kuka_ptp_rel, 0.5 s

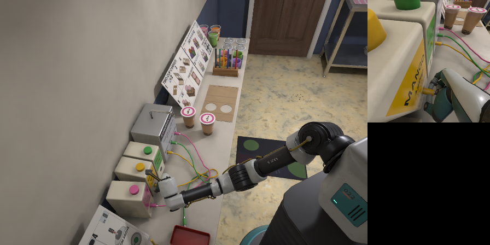R joints 29 18 52 -19 -76 144, 513 -521 38, 53 -19 -82, -67 -68 -28, 2, tips 15 35 105, 18 58 107, 6 45 63, -10 43 56, -22 42 51. Torso joints 423. Base. Camera 512 68 1099, -20 -65 -74, -91 40 -10

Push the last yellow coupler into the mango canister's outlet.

PTP_REL {A1 -0.82, A2 -0.04, A3 1.50, A4 0.07, A5 -0.73, A6 0.01}
GRIP(12.5)
SET_thumb({thumb_x -2.6, thumb_y -26.2, thumb_z 13.2})
SET_index({index_x -4.5, index_y 29.1, index_z 11.8})
SET_middle({middle_x 0.0, middle_y -0.5, middle_z 10.8})
SET_ring({ring_x 0.4, ring_y -1.7, ring_z 8.4})
SET_little({little_x 0.6, little_y -3.1, little_z 8.5})
SET_base({forward 0.2, left -0.2, turn_left 0.01})
